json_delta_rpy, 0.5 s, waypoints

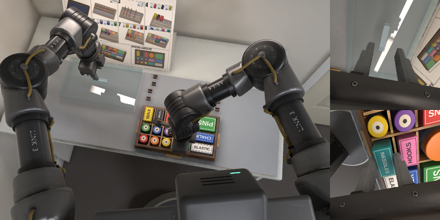R 368 -6 79, 0 0 -100, 97 -25 0, 30. L 644 276 127, 0 0 -100, 97 -25 0, 36. Base. Camera 103 57 1113, 35 -2 -93, -8 -100 -1

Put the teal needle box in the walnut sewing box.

{"right": {"position": {"x": 0.6, "y": -0.4, "z": -16.4}, "rotation": {"roll": 0.0, "pitch": -0.1, "yaw": -0.1}, "grip": 0.22}, "left": {"position": {"x": -0.1, "y": -0.2, "z": 0.3}}, "base": {"forward": -0.1, "left": 0.0, "turn_left": 0.0}}
